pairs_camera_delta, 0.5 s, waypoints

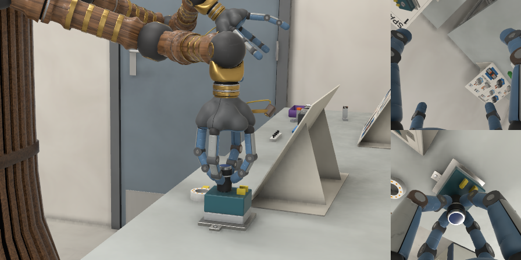R 66 101 1478, -1 98 19, -45 16 -88, 28, tips 0 -23 178, 24 -1 178, 1 24 178, -23 0 177. L 214 -252 2101, 75 67 -1, -63 72 29, 195, tips 0 110 179, 110 0 179, 0 -110 179, -110 0 179. Camera 1341, 2 -98 -19

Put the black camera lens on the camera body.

R: position x=-1 y=+1 z=+0 rotation rx=-0.7 ry=+54.8 rz=+10.8 grip=-15 thumb thumb_x=+0 thumb_y=+12 thumb_z=-7 index index_x=-17 index_y=+0 index_z=-9 middle middle_x=-1 middle_y=-18 middle_z=-9 ring ring_x=+15 ring_y=-1 ring_z=-7 | L: position x=+0 y=+0 z=+0 thumb thumb_x=+0 thumb_y=+0 thumb_z=+0 index index_x=+0 index_y=+0 index_z=+0 middle middle_x=+0 middle_y=+0 middle_z=+0 ring ring_x=+0 ring_y=+0 ring_z=+0
